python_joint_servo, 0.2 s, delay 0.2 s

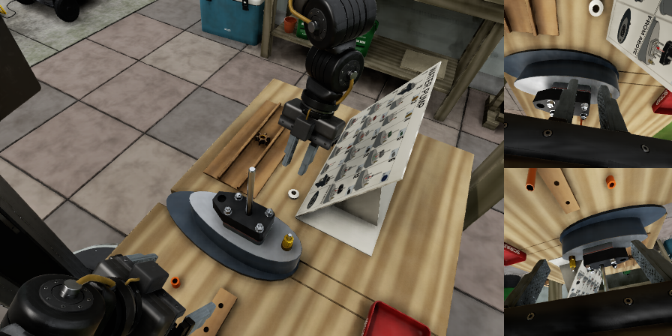R joints 58 22 -59 116 -80 -25 92, 466 -8 992, 17 56 -81, -96 29 0, 110. L joints 93 40 -106 79 -68 22 23, 570 300 978, -9 -31 -95, 95 -31 1, 27. Torso joints 814. Base. Camera 602 -128 1468, -18 61 -77, 94 34 5
right.servo_j([1.019, 0.383, -1.034, 2.016, -1.395, -0.444, 1.611])
right.gripper.move(0.110)
left.servo_j([1.615, 0.703, -1.850, 1.382, -1.189, 0.381, 0.402])
left.gripper.move(0.027)
torso.move(0.814)
base.move(0.000, 0.000, 0.000)

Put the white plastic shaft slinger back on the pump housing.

right.servo_j([1.022, 0.384, -1.033, 2.017, -1.397, -0.441, 1.614])
left.servo_j([1.563, 0.833, -1.792, 1.529, -1.083, 0.207, 0.696])
left.gripper.move(0.032)
torso.move(0.812)
